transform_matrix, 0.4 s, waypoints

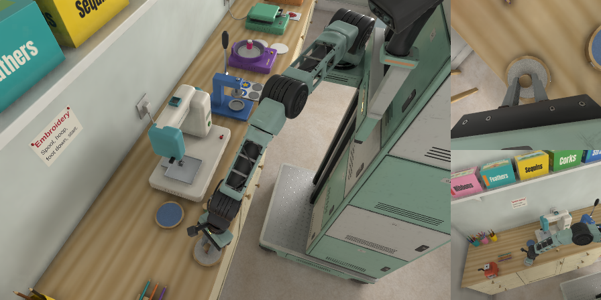R 468 580 45, 17 29 -94, 86 -50 0, 25. Camera 313 839 966, 20 -57 -80, -94 -34 0
matrix: 0.472 0.865 0.173 0.468 0.814 -0.502 0.293 0.580 0.340 0.002 -0.940 0.045; gripper: 0.025

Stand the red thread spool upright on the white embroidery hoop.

matrix: 0.472 0.865 0.171 0.468 0.814 -0.502 0.292 0.580 0.338 0.001 -0.941 0.044; gripper: 0.052
